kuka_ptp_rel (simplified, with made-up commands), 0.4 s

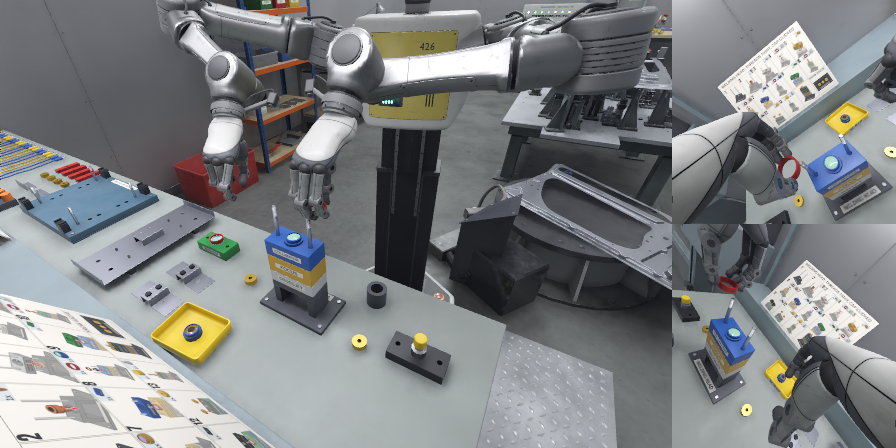R joints 92 89 -107 137 45 -48 79, 561 -303 239, 1 0 -100, 99 17 1, 28, tips 15 20 123, 17 81 124, 7 47 80, -11 44 71. L joints 91 32 -80 110 56 -78 87, 627 -101 278, 0 0 -100, -97 25 1, 29, tips 15 -28 134, 25 -74 136, 7 -73 136, -12 -67 131. Torso joints 824. Base. Camera 1070 82 570, -78 -26 -57, -30 95 -4

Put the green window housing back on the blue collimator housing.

R: PTP_REL {A1 -11.14, A2 5.75, A3 -1.09, A4 0.02, A5 -13.19, A6 -0.46, A7 10.83}
R: GRIP(29.0)
L: PTP_REL {A1 -1.44, A2 -7.71, A3 -1.95, A4 -5.20, A5 -3.71, A6 -0.15, A7 2.68}
L: GRIP(14.2)
L: SET_thumb({thumb_x 0.0, thumb_y -2.9, thumb_z -0.3})
L: SET_index({index_x 0.1, index_y 1.1, index_z 0.4})
